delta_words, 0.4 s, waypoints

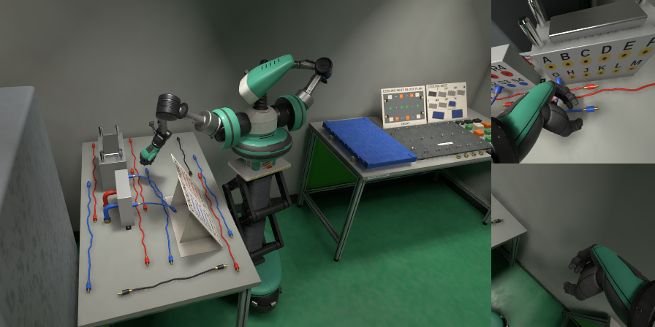R 88 889 2084, 0 100 0, -54 0 84, 28, tips 15 25 124, 21 68 125, 4 68 126, -12 69 122, -28 71 109. L -436 1135 1651, -2 90 43, 78 -26 57, 28, tips 15 -25 125, 23 -69 126, 6 -68 126, -10 -40 66, -21 -39 59. Base. Camera 2093, 4 56 83, 100 -8 0

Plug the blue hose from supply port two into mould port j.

R right 0 close 1t499500500i500499500m500500500r500500500l500500500 L left 25 down 8 away 1 cw 10 tipright 1 close 1t500501500i500500500m500500500r500500500l500500500 B500500500
